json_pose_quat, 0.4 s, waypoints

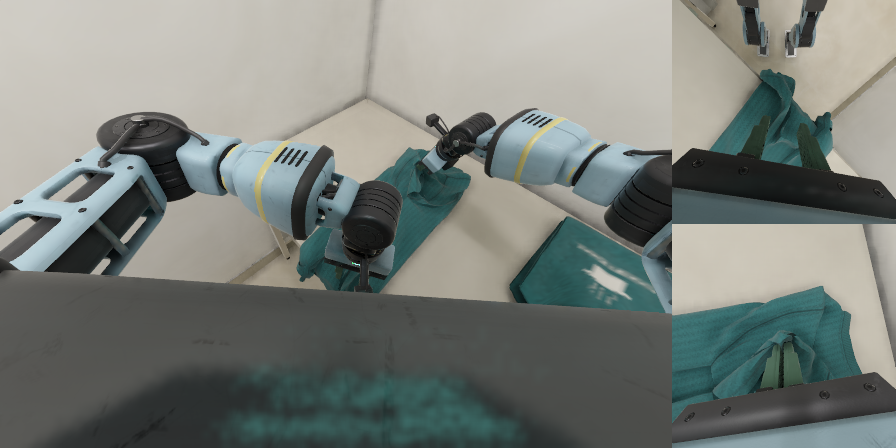R 689 -230 875, 45 17 -87, 72 -65 24, 3. L 302 -16 917, -6 8 -99, 21 98 7, 39. Base. Camera 142 5 1372, 53 4 -85, 7 -100 0
{"right": {"position": [0.689, -0.230, 0.875], "rotation": [0.020, 0.873, 0.419, 0.249], "gripper": 0.003}, "left": {"position": [0.302, -0.016, 0.917], "rotation": [0.035, -0.104, -0.993, -0.038], "gripper": 0.039}, "base": [0.000, 0.000, 0.000]}

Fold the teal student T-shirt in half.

{"right": {"position": [0.692, -0.227, 0.875], "rotation": [0.022, 0.872, 0.419, 0.252], "gripper": 0.005}}
